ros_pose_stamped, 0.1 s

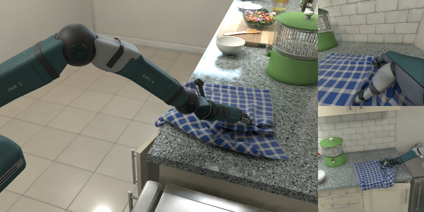R 563 -609 926, 69 -10 -71, -7 -99 8, 96, tips 15 -10 123, 21 103 125, 5 102 126. Camera -310 -640 1523, 79 27 -55, 33 -94 1
pose: {position: {x: 0.5628, y: -0.6089, z: 0.9262}, orientation: {x: 0.925, y: -0.019, z: 0.377, w: 0.049}}
gripper: {position: 0.0960}
thumb: {thumb_x: 0.0153, thumb_y: -0.0099, thumb_z: 0.1235}
index: {index_x: 0.0210, index_y: 0.1033, index_z: 0.1250}
middle: {middle_x: 0.0048, middle_y: 0.1021, middle_z: 0.1256}

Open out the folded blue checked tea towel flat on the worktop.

pose: {position: {x: 0.5570, y: -0.6238, z: 0.9377}, orientation: {x: 0.929, y: -0.024, z: 0.366, w: 0.046}}
thumb: {thumb_x: 0.0150, thumb_y: -0.0098, thumb_z: 0.1235}
index: {index_x: 0.0209, index_y: 0.1029, index_z: 0.1252}
middle: {middle_x: 0.0020, middle_y: 0.1054, middle_z: 0.1246}
